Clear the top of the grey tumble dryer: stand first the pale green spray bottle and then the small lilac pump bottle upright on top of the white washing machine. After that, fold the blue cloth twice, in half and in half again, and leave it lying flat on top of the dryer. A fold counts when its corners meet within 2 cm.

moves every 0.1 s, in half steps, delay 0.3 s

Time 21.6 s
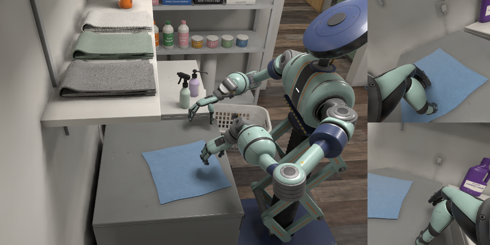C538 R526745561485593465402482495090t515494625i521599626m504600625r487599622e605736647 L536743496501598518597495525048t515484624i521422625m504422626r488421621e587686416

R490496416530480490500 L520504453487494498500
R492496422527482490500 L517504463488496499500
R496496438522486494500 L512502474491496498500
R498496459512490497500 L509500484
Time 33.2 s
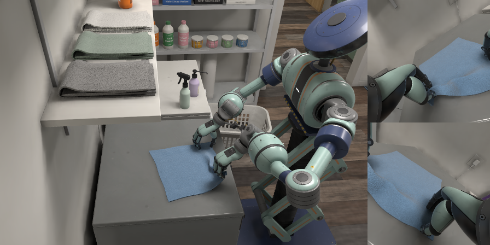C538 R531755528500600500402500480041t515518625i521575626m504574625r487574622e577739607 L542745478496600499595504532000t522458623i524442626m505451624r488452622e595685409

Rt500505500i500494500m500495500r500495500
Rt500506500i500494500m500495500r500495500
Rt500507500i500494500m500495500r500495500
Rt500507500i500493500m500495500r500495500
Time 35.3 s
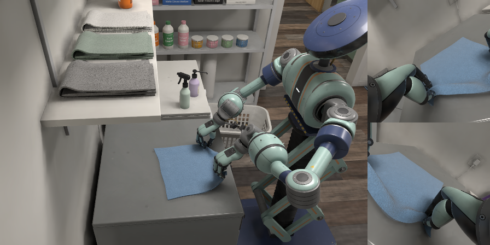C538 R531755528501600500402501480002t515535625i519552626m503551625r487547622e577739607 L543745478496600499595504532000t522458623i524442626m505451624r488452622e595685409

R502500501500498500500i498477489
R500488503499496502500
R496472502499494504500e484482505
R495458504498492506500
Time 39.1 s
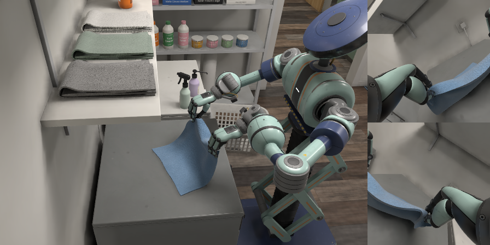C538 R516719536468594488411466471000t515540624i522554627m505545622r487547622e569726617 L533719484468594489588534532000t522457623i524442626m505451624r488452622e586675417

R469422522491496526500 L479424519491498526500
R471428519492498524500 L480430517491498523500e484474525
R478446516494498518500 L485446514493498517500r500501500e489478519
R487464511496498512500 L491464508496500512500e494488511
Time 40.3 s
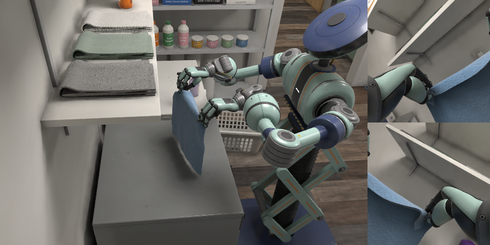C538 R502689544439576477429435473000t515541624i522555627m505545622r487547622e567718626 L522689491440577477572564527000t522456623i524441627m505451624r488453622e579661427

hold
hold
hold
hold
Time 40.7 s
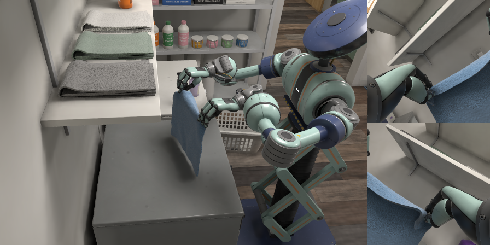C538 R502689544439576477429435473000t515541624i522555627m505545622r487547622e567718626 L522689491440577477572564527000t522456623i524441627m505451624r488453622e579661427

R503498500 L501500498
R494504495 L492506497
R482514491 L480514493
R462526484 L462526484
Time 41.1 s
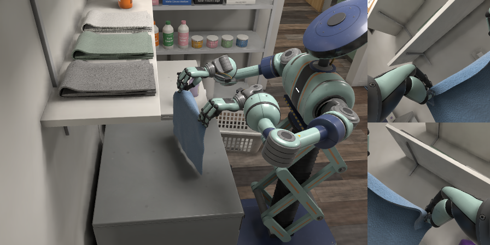C538 R502689544439576477429435473000t515541624i522555627m505545622r487547622e567718626 L522689491440577477572564527000t522456623i524441627m505451624r488453622e579661427

R444538479 L447536478
R435546474 L436544475e500530493
R433546476501500498500 L432546475e497526500
R435546477502500494500 L435546474502500497500
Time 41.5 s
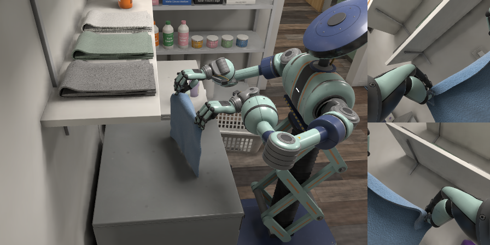C538 R495693541440576477429435473000t515541624i522555627m505545622r487547622e567720623 L515693488440577477572564527000t522456623i524441627m505451624r488453622e579665425

R439546478503500490500 L439546475506500489500
R445542480506500485500e475476459 L444542479507500483500
R451540482508500479500 L450542480508500479500
R455538484508500476500 L455538484509500477500
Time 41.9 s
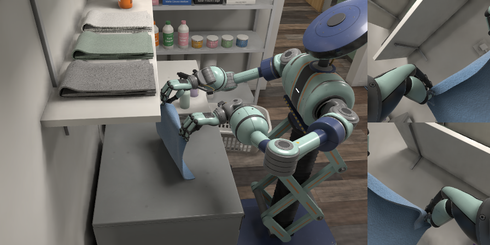C538 R480704536442579478426438472000t515541624i522555627m505545622r487547622e564721616 L501704483442578478573562528000t522456623i524441627m505451624r488453622e580670424

R457540484508500476500 L459540485511500476500
R457536484509500477500 L457538484511500476500e483508523
R459536485509500477500 L459536485511502476500
R467534488509500477500 L465534487509502477500
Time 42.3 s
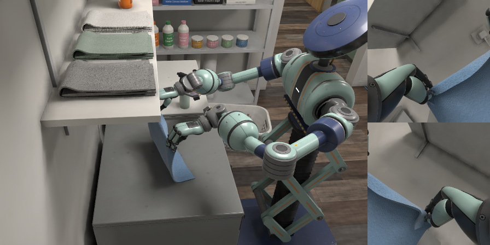C538 R471713532454587482419451469000t515541624i522555627m505545622r487547622e560716610 L491713479454587482581550531000t522456623i524441627m505451624r488453622e579672425

R476526489509500477500 L474528491509500477500
R489526494508500479500 L488526493508500479500t498471484
R498522499507500480500 L497522498509500482500
R506518502507500480500 L504518501507500480500
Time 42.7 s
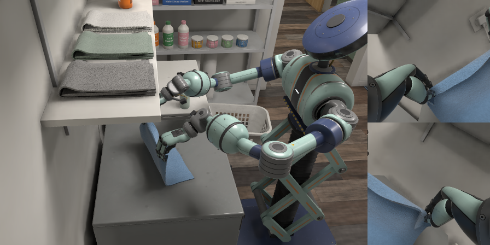C538 R462722529470595488412468466000t515541624i522555627m505545622r487547622e555710600 L482721476470595489589532533000t522457623i524441627m505451624r488453622e577673427

R512512504507502480500 L510516503507500480500
R516512505506500482500 L515514503506500482500
R518512506506500485500 L518512506507500483500
R520512507507500483500 L518510506507500483500
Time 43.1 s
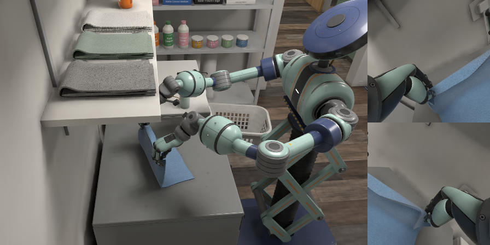C538 R461727529485599494408484465000t515541624i522554627m505545622r487547622e553704593 L481727475485599494592516535000t522457623i524441627m505451624r488453622e575675430

R520510507507500483500 L518512506506500482500
R520510507506500482500 L518514506506500482500e483506527
R520512507506500482500 L518512506506500482500
R520510507506500482500 L516510505505500484500
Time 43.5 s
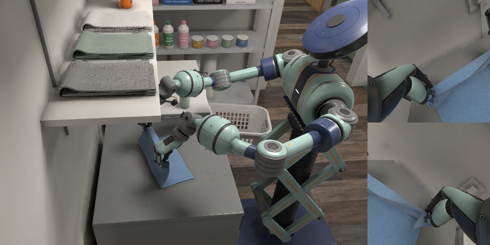C538 R464730530498600499407498464000t515541624i522554627m505545622r487547622e552702590 L484730476498600500593502536000t522457623i524441627m505451624r488453622e574675431

R522514507507500483500 L519516504506500485500
R518508506505500486500 L516510505505500486500
R516506505503500490500 L513506502504500488500
R514502505502500494500
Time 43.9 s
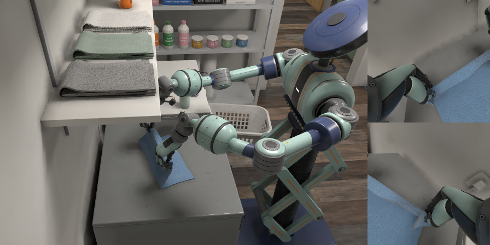C538 R468734531513599505407514465000t515541624i522554627m505545622r487547622e552698586 L488734478513599504593487535000t522457623i524442627m505451624r488453622e573676433

L506500502501500498500
L504498501
hold
hold
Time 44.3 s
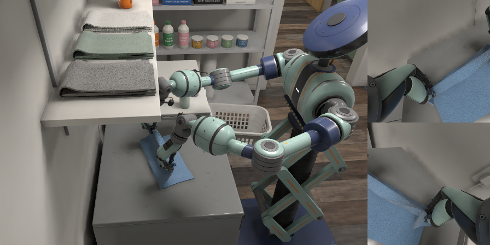C538 R470735532520598507409521465000t515541624i522554627m505545622r487547622e551697584 L490735478519598507591480535000t522457623i524442627m505451624r488453622e573676433

hold
hold
R505496504
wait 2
R509498502
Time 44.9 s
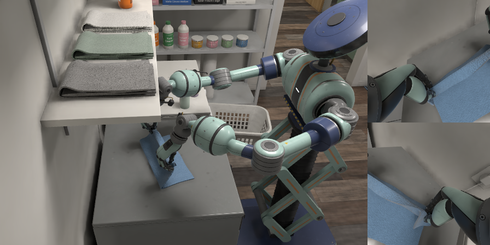C538 R470735532520598507409521465000t515541624i522554627m505545622r487547622e551697584 L490735478519598507591479535000t522457623i524442627m505451624r488453622e573676433

hold
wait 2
R515504506 L509504504
R523510512501500498500 L514510508
R530516517501498496500 L519518511
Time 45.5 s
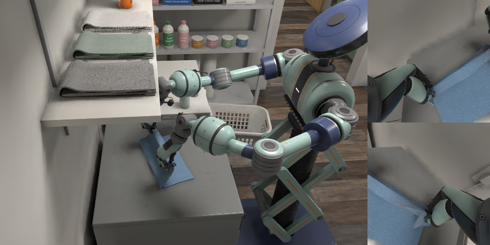C538 R469735532520598507409521465000t515541624i522554627m505545622r487547622e551696584 L490735478519598507591479535000t522457623i524442627m505451624r488453622e573676433

R534518518502498494500 L522522514500498500500
R536522519502498494500 L527526515
R535522516502498494500 L525524513500498500500
R531518515 L521520513
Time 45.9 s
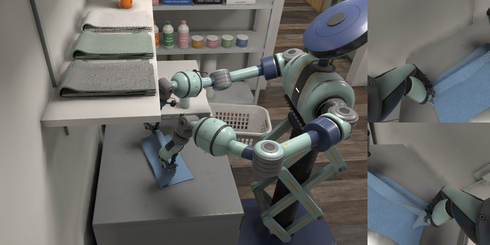C538 R473738534521597508409523465000t515541624i522554627m505545622r487547622e552700587 L492738480519598507591480535000t522457623i524442627m505451624r488453622e573678433

R525514513501500496500 L517514510
R516506509 L511506506
R509500502501500498500
hold
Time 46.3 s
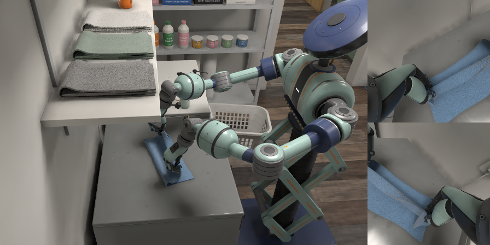C538 R479743538524597510410526464000t515541624i522554627m505545622r487547622e554706593 L496744483519598508591479536000t522457623i524442627m505451624r488453622e574680432

hold
hold
hold
hold
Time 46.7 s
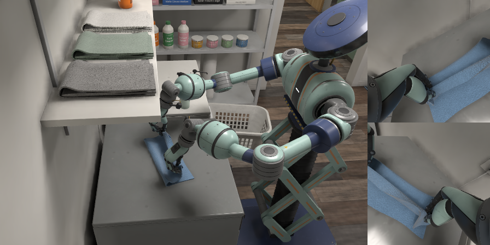C538 R480744538526596510411528465000t515540624i522554627m505545622r487547622e554707594 L497744483519598508591479536000t522457623i524442627m505451624r488453622e574681432

L503496500
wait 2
L504498501
hold
R506498502t504528486i497479491m500501500r500503500 Lt497475487i496520491m499504497r500497500
Rt502506496i499500498m499510502r499515502 L504498501t495497497i497503497m499489501r499489501
R508498503t500479501i499523500m499528504r498531501 L506498502t493523502i498484500m499477502r499471502
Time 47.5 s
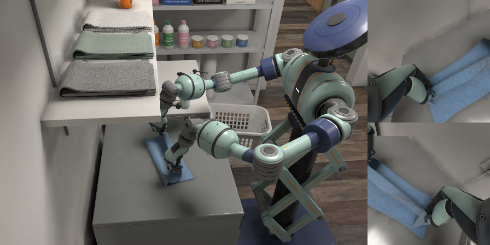C538 R480744538526596510411528465000t515540624i522554627m505545622r487547622e554707594 L497744484519598508591479536000t522457623i524442627m505451624r488453622e574681432

R509496502t501469501i499531500m500532504r500530500 L509498502t493532502i498480499m500473502r499469501
R510496503t501467501i499526498m500525501r501518498 L510498503t495534501i499476499m500478500r501479499
R513496502t500483500m500516500r502511498 L512496504t499516499i499488499m500486499r501491498
R515496506i500503499 L514496505t500505500m500493500r501496498
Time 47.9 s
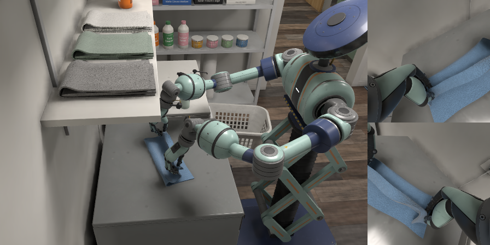C538 R481744539526596510411528465016t515533624i522566627m504563625r486568624e554707594 L497744484519598508591479536016t517466624i522434626m504436625r486434624e574681432

R515494506m500504500e497492498 L516494505t500499500r500497499e492498514
R516492505t500501500 L516492505
R518488506i500499500 L515488506t500499500
R515486506 L515484506
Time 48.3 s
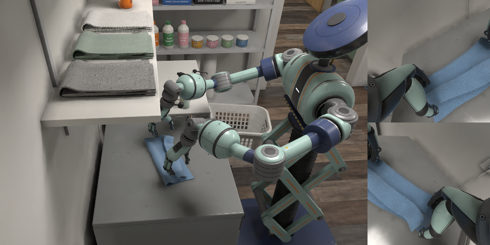C538 R483743539525596510411527465061t515509624i521585625m504584626r488584621e555708596 L499744484519598508591479536058t515490624i521417625m504418625r487418622e574681431

R510488503 L512476504
R507484500 L513462502
R509478502 L518444506
R510468503 L517440507500502500500
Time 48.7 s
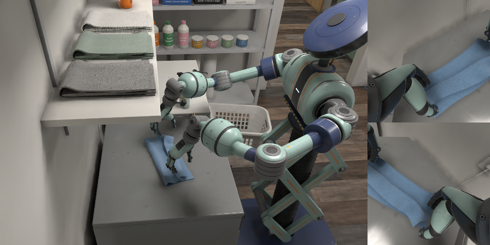C538 R485741540526596510411527465060t515509624i521584625m504584625r488585621e555708599 L502740486519598508591480536057t515489624i521417625m504417625r487417621e575678430

R513462502 L512452507499506502500
R516458505 L507474508499514502500
R517458507 L498492509500524503500
R519462511499500502500 L493504510502530504500
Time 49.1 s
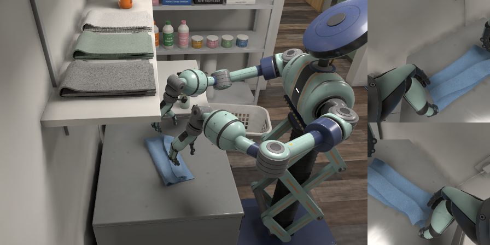C538 R486736541525596510411527465060t515509624i521584625m504584625r488585621e555707600 L504730487519598508591480535056t515489624i521417625m504417625r487417621e576674429

R523468512498500503500 L490510510502534507500e496510505
R531478518498500506500 L492510511501536508500e498510503
R538484526497500508500 L492508511501536508500
R545486530496500509500 L492508511502536507500
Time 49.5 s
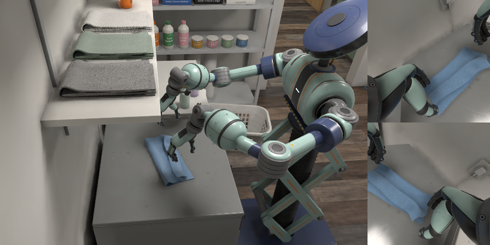C538 R489728543524596510410526464060t515509624i521584625m504584625r488585621e554705602 L503729488517598505597482518056t515489624i521417625m504417625r487417621e576674428

R548486533494500511500 L492510511502536507500
R550486534496500512500 L492510511502538507500
R551484535496500512500 L492510511502538507500
R554484535496500509500 L493510510502536507500
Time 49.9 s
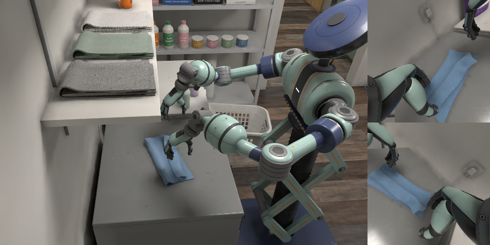C538 R497725548518598507409519464060t515509624i521584625m504584625r488585621e557708611 L500732491513599501599487491056t515489624i521417625m504417625r487417621e577675427

R553486536496500509500 L493508510502536507500
R550488534496500509500 L492508511502536507500
R543488529496500509500 L492510511502536507500
R538488523497500508500 L492508511501534506500
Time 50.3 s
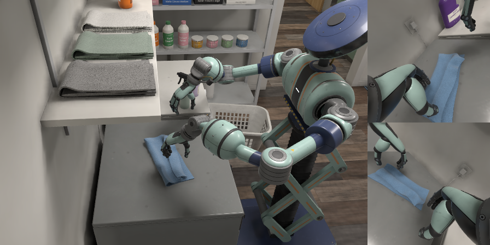C538 R507722555509600504407510463060t515509624i521584625m504584625r488585621e563713622 L497734493508600499593492464056t515489624i521417625m504417625r487417621e578679426

R530490520498500506500 L493508510501532506500e484516525
R524494515499500504500 L497506508501526506500
R516496509 L499502504501518506500
R509496504499500502500 L500500503500510503500
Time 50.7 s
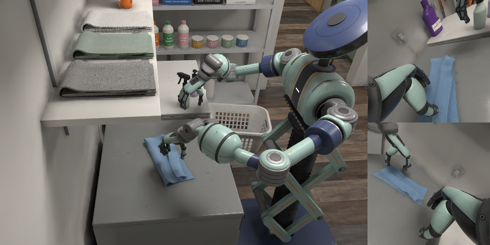C538 R515720561502600501407502463060t515509624i521584625m504584625r488585621e569716632 L495736495504600499580496441056t515489624i521417625m504417625r487417621e577682427

hold
hold
hold
R504498501
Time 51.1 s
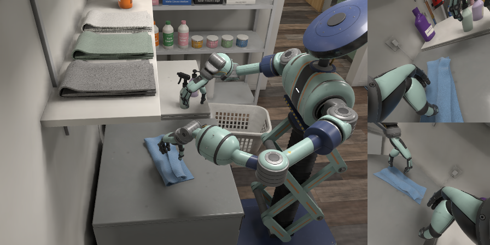C538 R518719563500600500407500463060t515509624i521584625m504584625r488585621e571716635 L493737495501600499573499432056t515489624i521417625m504417625r487417621e576683428

R503498500t500502500i500498500m500498500r500498500 Lt500498500i500502500m500502500r500502500
R497500498t500504500m500499500 L504498498500496500500t500495500i500505500m500505500r500505500
R490504493t501510500i500495500m500497500 L502498497502490501500t501491499m500502499
R481508486499498502500t500501500i500499500m500499500 L499500492500482503500t500499500i500501500m500501500r500501500
R471512479t500498500 L497502488499474504500t500500501i500501500m500501500r500501500
R459516472499500504500 L495502484501468506500t500490499i500507500m500505500
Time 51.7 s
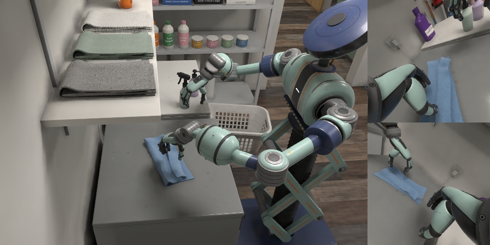C538 R517720563500600500407500463057t515511624i521583625m504583625r488583621e571716635 L493737495501600499574498432053t515487624i521419625m504419626r487419621e576684428

R449520465498500506500e480502460 L494502481501464506500t500499500i500501500m500501500
R443524463498500506500e478500456 L494502481501462506500m500501500
R440524461498500506500 L493502482501462506500i500497500m500499500
R440524461498500506500 L495502484501462506500t500503500
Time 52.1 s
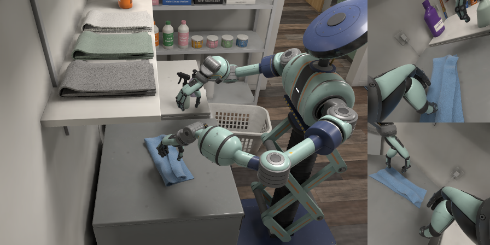C538 R510722558499600499407498463054t515512624i521582625m504582625r488583621e569717630 L492738493498600500585501447045t515482625i521423625m504422625r487422621e578683426

R441524462498500506500 L496502482501462506500
R441524462498500506500 L496504482499462504500
R442524460497502508500 L493504482499464504500e482504524
R440524461 L495502484501464506500e481504526
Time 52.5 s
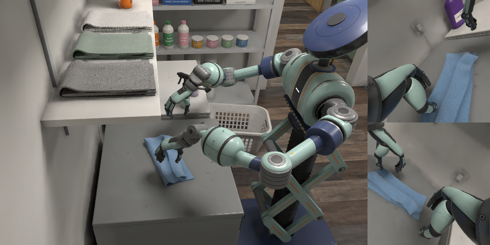C538 R495729549495600498407495463055t515512624i521582625m504582625r488583621e564717620 L489739488494600499597506475046t515483624i521423625m504423625r487422621e578684425

R441524462498500506500 L495502484501464506500e485514524
R443520463497500508500 L495502484501462506500e480516530
R447522464 L496504482501462506500
R454518468498500506500 L495502484499466504500
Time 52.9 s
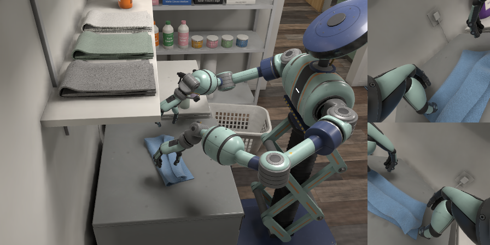C538 R482734540492600497407491463055t515512624i521582625m504582625r488583621e560717609 L487740484491600498600509503046t515484624i521423625m504423625r487422621e577684427

R463514476 L495502486499470504500
R477510483498500503500 L497500490500478503500
R488502489 L499500494500488503500
R497500498 L503498500499494502500
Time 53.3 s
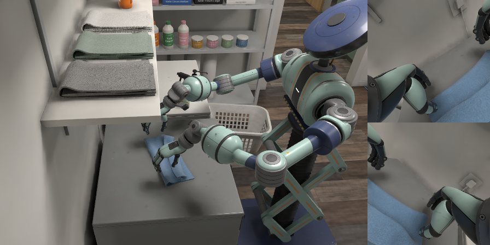C538 R470739533488599496408487463055t515512624i521582625m504582625r488583621e558715599 L485741481488599496595513529046t515484624i521423625m504423625r487422621e575686430

R503498500
L503498500
hold
hold
